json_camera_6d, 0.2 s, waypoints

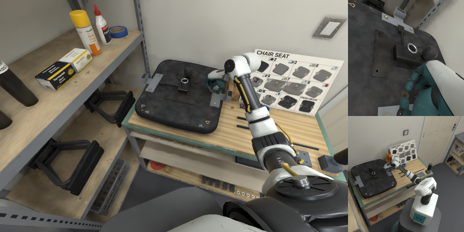R 190 -126 743, -1 62 78, -69 -57 45, 5, tips 17 32 107, 18 60 108, 6 44 68, -10 41 60, -22 40 54. Base. Head -20 50. Camera 677, 0 -63 -78
{"arm": {"position": [0.190, -0.126, 0.743], "rotation": [-0.726, 0.536, -0.432, -0.688, -0.571, 0.448], "gripper": 0.005, "thumb": [0.017, 0.032, 0.107], "index": [0.018, 0.060, 0.108], "middle": [0.006, 0.044, 0.068], "ring": [-0.010, 0.041, 0.060], "little": [-0.022, 0.040, 0.054]}, "base": [0.000, 0.000, 0.000], "head": [-0.348, 0.873]}

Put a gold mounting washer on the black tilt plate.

{"arm": {"position": [0.143, -0.128, 0.749], "rotation": [-0.640, 0.599, -0.481, -0.769, -0.501, 0.398], "gripper": 0.001, "thumb": [0.017, 0.034, 0.105], "index": [0.019, 0.055, 0.105], "middle": [0.006, 0.044, 0.067], "ring": [-0.010, 0.042, 0.060], "little": [-0.021, 0.040, 0.054]}, "base": [0.000, 0.000, 0.000], "head": [-0.347, 0.873]}
